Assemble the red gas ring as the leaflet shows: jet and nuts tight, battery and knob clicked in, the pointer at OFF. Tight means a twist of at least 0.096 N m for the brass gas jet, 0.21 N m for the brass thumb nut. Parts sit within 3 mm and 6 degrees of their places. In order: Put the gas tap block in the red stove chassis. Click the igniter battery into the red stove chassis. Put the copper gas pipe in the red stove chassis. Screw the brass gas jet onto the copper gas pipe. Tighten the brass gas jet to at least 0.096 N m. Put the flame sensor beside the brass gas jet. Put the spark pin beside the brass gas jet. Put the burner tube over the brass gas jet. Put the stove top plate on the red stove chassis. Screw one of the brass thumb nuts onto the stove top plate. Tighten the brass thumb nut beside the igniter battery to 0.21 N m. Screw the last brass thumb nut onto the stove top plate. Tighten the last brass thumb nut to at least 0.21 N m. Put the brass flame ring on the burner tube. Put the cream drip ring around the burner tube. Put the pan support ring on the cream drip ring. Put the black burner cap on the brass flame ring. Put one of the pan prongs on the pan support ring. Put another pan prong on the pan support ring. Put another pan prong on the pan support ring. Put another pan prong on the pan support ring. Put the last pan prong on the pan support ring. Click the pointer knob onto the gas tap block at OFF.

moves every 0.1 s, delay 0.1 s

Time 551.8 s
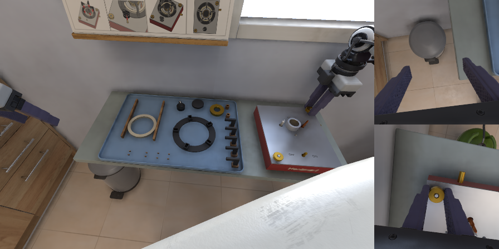C552 R617618357501600500485500401027e626542283 L388599330503595531599500490093e373532236 E480552

R499500501500548500500
R499500501500546500500
R499500502501539500500
R499500502501530500500
R499500502501517500500
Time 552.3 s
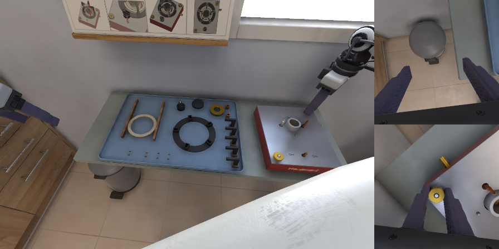C552 R617618357500600499418500443027e626543283 L388599330503595531599500490093e373532236 E480552

R499500502501506500500
hold
hold
R500500502501500501514
R500500502501500501508
R500500502500499500500
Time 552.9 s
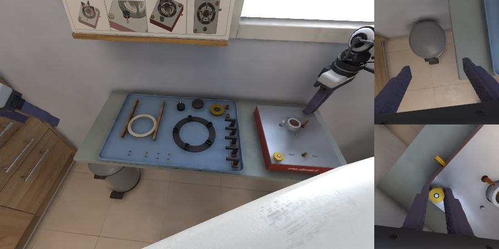C552 R617618357500600499412500453026e626542283 L388599330503595531599500490093e373532236 E480552

hold
hold
hold
hold
hold
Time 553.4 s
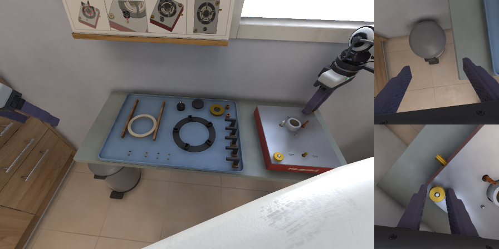C552 R617618357500600499412500452034e626543284 L388599330503595531599500490093e373532236 E480552

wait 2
R500500500500488500500
R500500500500475500500
R500500500500464500500
R500500500500456500500
R500500500500453500500
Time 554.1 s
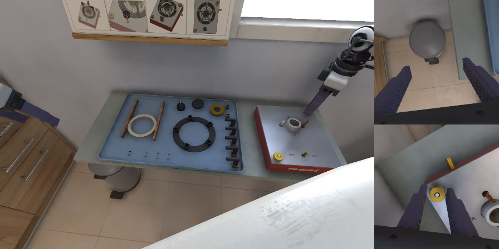C552 R617618357500600499440500420034e626543283 L388599330503595531599500490093e373532236 E480552

R500500500500453500500
R500500500500453500500
R500500500500453500500e501496500
R500500500500452500500
R500499500500452500500
